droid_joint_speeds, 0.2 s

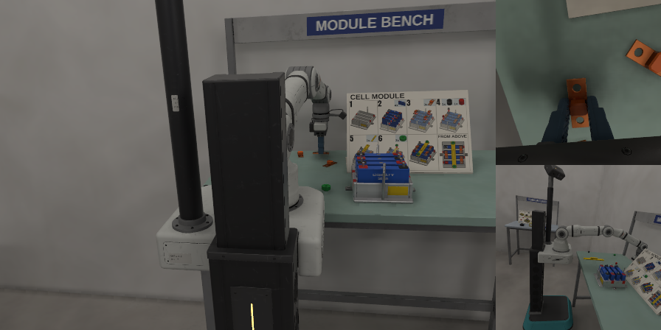R joints 8 75 36 0 69 85, 808 -102 31, -1 0 -100, -100 5 0, 21. Torso joints 573. Base. Camera -898 -154 532, 93 20 -31, 19 -98 -6

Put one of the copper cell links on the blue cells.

[0.07, -0.74, 1.25, 0.00, -0.51, -0.62, 1.00, 0.000, 0.000, 0.000, 0.00]
